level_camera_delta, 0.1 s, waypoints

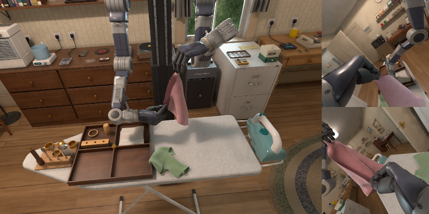R -10 604 725, 74 7 67, 67 0 -74, 0, tips 16 41 125, 23 48 125, 4 47 126, -13 47 121, -28 49 109. L 55 397 728, -41 90 -10, 88 43 23, 0, tips 13 -44 125, 22 -50 126, 4 -53 126, -13 -47 121, -27 -49 110. Base. Camera 1649, -3 64 77, 100 5 0

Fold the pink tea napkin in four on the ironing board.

R498496500498503504500t501519492i497490495m501494497r500500500l500501500 L506498500501496501500t504479492i498510496m500506497r500500500l500500500
